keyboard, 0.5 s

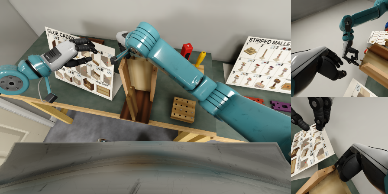R -91 388 409, -16 97 19, -39 -24 89, 0, tips 21 44 80, 18 46 124, 6 44 74. L -193 326 342, 42 65 64, -62 72 -33, 21, tips 15 -29 124, 21 -65 126, 4 -65 126. Base. Head 0 62. Camera 1478, 0 88 47, 100 0 0

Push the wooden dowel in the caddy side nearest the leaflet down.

R> d1 f15 s1 index -1 0 1
